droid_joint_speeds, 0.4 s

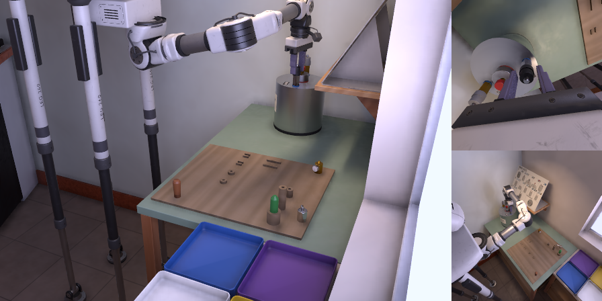R joints 13 105 -85 93 -74 94 99, 670 309 255, 0 0 -100, -30 -96 0, 40. Torso joints 666. Base. Camera 1095 -1257 741, -37 81 -46, 91 41 0

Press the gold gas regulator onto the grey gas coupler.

[0.08, 0.15, 0.14, -0.09, 0.15, 0.15, -0.05, 0.60, 0.000, 0.000, 0.000, 0.000]
